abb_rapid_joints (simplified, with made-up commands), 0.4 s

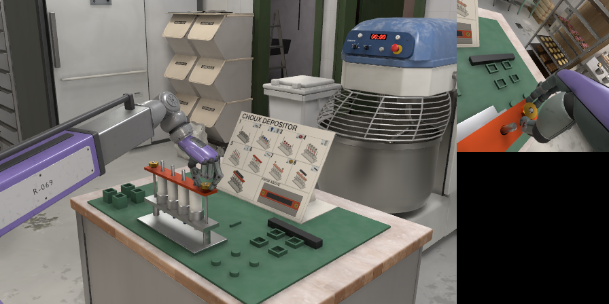R joints -19 98 168 -36 -93 80, 716 120 1097, -1 0 -100, 43 -90 -1, 24, tips 16 28 121, 24 68 123, 7 67 122, -8 31 76, -17 32 67. Torso joints 712. Base. Camera -36 -784 1550, 65 70 -30, 74 -68 0
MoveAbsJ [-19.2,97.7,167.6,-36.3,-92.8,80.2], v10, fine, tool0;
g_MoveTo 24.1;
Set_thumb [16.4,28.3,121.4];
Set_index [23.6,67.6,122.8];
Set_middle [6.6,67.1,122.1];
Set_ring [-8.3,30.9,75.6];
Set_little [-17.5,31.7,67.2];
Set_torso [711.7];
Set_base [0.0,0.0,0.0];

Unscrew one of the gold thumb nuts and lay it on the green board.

MoveAbsJ [-12.6,98.8,94.0,-15.0,-65.3,26.0], v800, fine, tool0;
g_MoveTo 7.8;
Set_thumb [15.5,41.8,117.3];
Set_index [23.0,62.2,121.4];
Set_middle [6.3,61.1,120.1];
Set_ring [-8.1,29.3,69.7];
Set_little [-15.6,30.0,60.7];
Set_base [0.0,-0.2,0.0];
